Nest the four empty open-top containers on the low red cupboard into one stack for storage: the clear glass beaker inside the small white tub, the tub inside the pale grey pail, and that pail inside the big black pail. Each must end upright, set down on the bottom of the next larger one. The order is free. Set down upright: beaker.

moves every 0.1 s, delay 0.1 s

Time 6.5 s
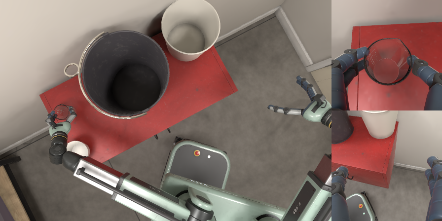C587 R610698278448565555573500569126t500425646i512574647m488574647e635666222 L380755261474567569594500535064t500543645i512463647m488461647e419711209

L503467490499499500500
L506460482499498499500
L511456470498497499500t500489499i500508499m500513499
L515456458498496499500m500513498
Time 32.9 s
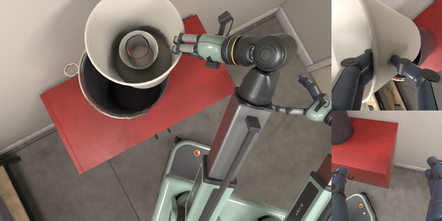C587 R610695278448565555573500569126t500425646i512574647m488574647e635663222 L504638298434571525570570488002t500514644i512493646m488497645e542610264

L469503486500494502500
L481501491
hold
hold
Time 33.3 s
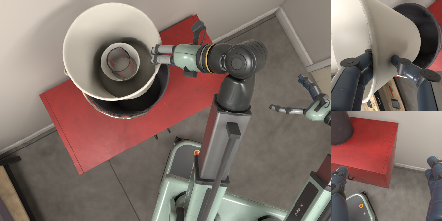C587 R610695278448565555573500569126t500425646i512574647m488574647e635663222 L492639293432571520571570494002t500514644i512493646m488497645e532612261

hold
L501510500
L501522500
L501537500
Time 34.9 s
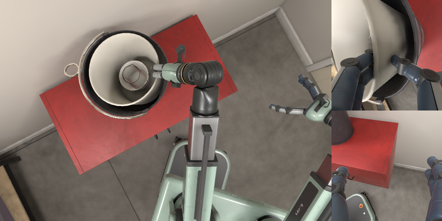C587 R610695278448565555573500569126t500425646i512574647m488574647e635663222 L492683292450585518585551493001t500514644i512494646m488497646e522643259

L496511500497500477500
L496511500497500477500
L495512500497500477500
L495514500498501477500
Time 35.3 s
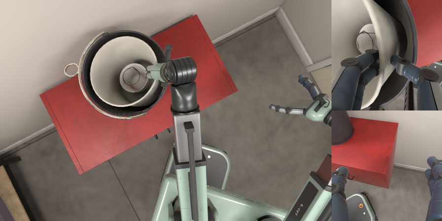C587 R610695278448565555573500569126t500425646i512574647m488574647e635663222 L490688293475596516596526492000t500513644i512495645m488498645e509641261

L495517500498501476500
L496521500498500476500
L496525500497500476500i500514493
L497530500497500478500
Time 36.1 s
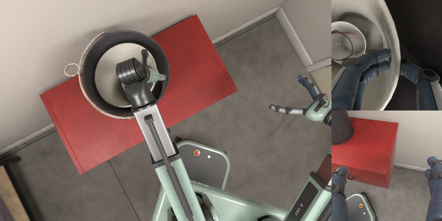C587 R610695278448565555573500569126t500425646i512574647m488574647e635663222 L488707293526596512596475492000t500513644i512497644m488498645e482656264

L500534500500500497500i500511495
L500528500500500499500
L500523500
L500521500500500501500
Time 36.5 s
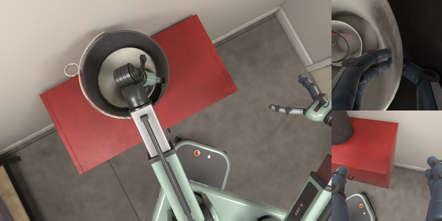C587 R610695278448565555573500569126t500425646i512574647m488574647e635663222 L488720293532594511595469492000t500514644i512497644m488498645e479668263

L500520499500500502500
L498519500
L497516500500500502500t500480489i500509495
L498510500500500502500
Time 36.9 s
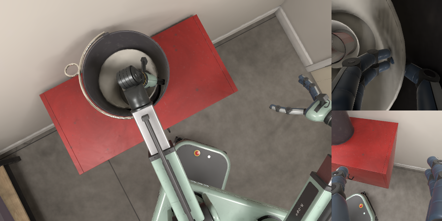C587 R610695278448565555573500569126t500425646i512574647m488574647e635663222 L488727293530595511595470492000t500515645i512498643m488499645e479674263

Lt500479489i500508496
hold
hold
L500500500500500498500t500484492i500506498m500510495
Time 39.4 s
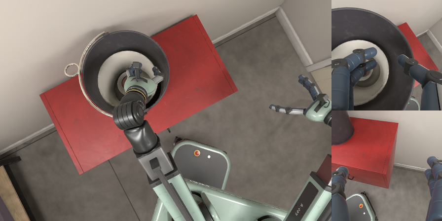C587 R610695278448565555573500569126t500425646i512574647m488574647e635663222 L482674294511574567599493492037t500528646i512474647m488474647e486643236

L494458502511503505500t500525500i500474500m500475500
L497474501507502503500t500535500i500467500m500466500
Lt500534499i500470500m500469500
Lt500523499
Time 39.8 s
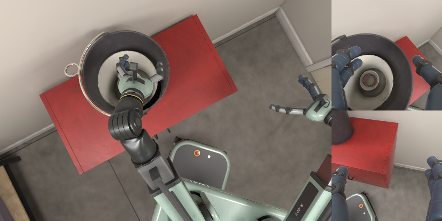C587 R610695278448565555573500569126t500425646i512574647m488574647e635663222 L480661295509566575599500489097t500558647i512444648m488444648e485635232

Lt500511499i500487499m500487499
Lt500504500i500493499
Lt500501500
hold
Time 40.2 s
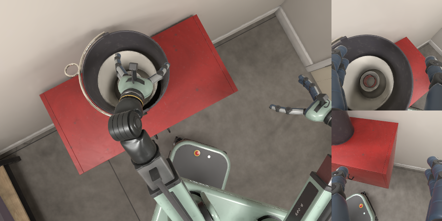C587 R610695278448565555573500569126t500425646i512574647m488574647e635663222 L480660295508565575599500489126t500575645i512427646m488426647e485635231

hold
L501500500
hold
hold
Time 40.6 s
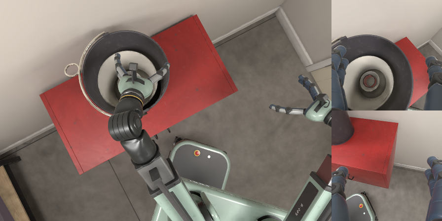C587 R610695278448565555573500569126t500425646i512574647m488574647e635663222 L480660295508565575599500489126t500575645i512426646m488426647e485635231

hold
hold
hold
hold
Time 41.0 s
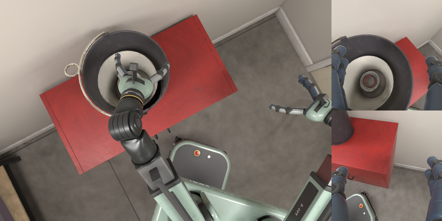C587 R610695278448565555573500569126t500425646i512574647m488574647e635663222 L480660295508565575599500489126t500575645i512426646m488426647e485635231

done
